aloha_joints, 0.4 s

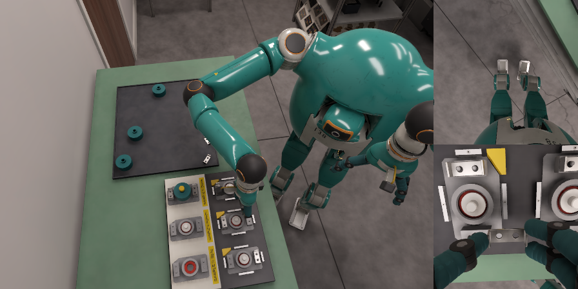R joints 77 53 -55 102 -98 99 24, 469 -168 85, -1 -1 -100, -78 -63 1, 32, tips 0 -24 146, 12 25 146, -12 25 146. L joints 108 52 -52 109 -66 110 -2, 363 85 307, 0 0 -100, 0 -100 0, 126, tips 0 75 145, 12 -74 147, -12 -74 147. Torso joints 470. Base. Camera 779 -90 916, -47 -26 -85, -49 87 1
[1.891, 0.901, -0.915, 1.899, -1.160, 1.914, -0.040, 1.00, 0.000, 0.075, 0.145, 0.012, -0.074, 0.147, -0.012, -0.074, 0.147, 1.344, 0.923, -0.952, 1.778, -1.707, 1.735, 0.410, 0.25, 0.000, -0.024, 0.146, 0.012, 0.025, 0.146, -0.012, 0.025, 0.146, 0.470, 0.000, 0.000, 0.000]

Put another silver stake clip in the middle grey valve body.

[1.892, 0.901, -0.914, 1.900, -1.159, 1.914, -0.039, 1.00, 0.000, 0.075, 0.145, 0.012, -0.074, 0.147, -0.012, -0.074, 0.147, 1.375, 0.807, -0.993, 1.652, -1.760, 1.708, 0.396, 0.13, 0.000, -0.021, 0.145, 0.012, 0.022, 0.146, -0.012, 0.023, 0.146, 0.470, 0.000, 0.000, 0.000]
